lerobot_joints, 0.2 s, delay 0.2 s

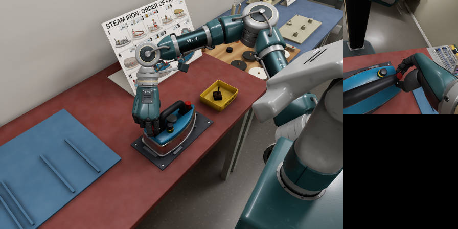R joints 119 44 -119 100 -34 71 96, 443 -88 104, 0 0 -100, -54 84 0, 19, tips 14 26 125, 24 60 125, 6 60 127, -10 41 57, -22 42 51. Torso joints 561. Base. Camera 112 308 707, 38 -57 -72, -83 -56 0
{"j1.pos": 118.9, "j2.pos": 44.4, "j3.pos": -119.1, "j4.pos": 100.5, "j5.pos": -33.8, "j6.pos": 71.4, "j7.pos": 96.1, "grip.pos": 19, "thumb_x.pos": 13.6, "thumb_y.pos": 26.3, "thumb_z.pos": 124.6, "index_x.pos": 24.0, "index_y.pos": 59.6, "index_z.pos": 125.4, "middle_x.pos": 6.3, "middle_y.pos": 59.9, "middle_z.pos": 126.6, "ring_x.pos": -10.1, "ring_y.pos": 41.5, "ring_z.pos": 56.6, "little_x.pos": -21.8, "little_y.pos": 41.6, "little_z.pos": 51.4, "t1.pos": 560.9, "forward.pos": 0.0, "left.pos": 0.0, "turn_left.pos": 0.0}

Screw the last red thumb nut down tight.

{"j1.pos": 118.9, "j2.pos": 44.4, "j3.pos": -119.2, "j4.pos": 100.5, "j5.pos": -33.8, "j6.pos": 71.5, "j7.pos": 96.1, "grip.pos": 27, "thumb_x.pos": 15.3, "thumb_y.pos": 26.6, "thumb_z.pos": 124.6, "index_x.pos": 23.9, "index_y.pos": 65.9, "index_z.pos": 125.4, "middle_x.pos": 6.3, "middle_y.pos": 68.1, "middle_z.pos": 125.3, "ring_x.pos": -10.0, "ring_y.pos": 40.3, "ring_z.pos": 64.6, "little_x.pos": -21.0, "little_y.pos": 39.4, "little_z.pos": 59.0, "t1.pos": 560.9, "forward.pos": 0.0, "left.pos": 0.0, "turn_left.pos": 0.0}
